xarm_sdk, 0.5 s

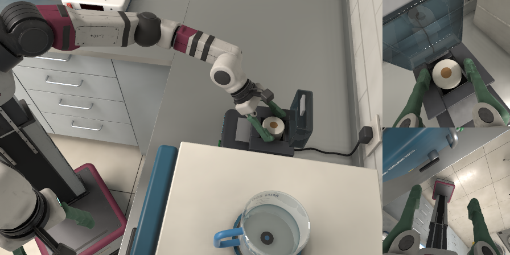R 516 72 356, 0 0 -100, 0 -100 0, 100. L 465 649 120, 67 33 -67, 45 -89 1, 74. Camera 783 180 940, -46 29 -84, 57 82 -3
right.set_servo_cartesian([516.2, 72.1, 355.5, -180.0, 0.0, 0.0])
right.set_gripper_position(850)
left.set_servo_cartesian([464.9, 648.9, 119.9, 179.5, -48.0, 26.9])
left.set_gripper_position(629)

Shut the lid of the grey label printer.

right.set_servo_cartesian([516.6, 72.2, 355.4, -180.0, 0.0, 0.0])
left.set_servo_cartesian([464.9, 644.8, 148.2, 179.5, -50.3, 27.7])
left.set_gripper_position(630)
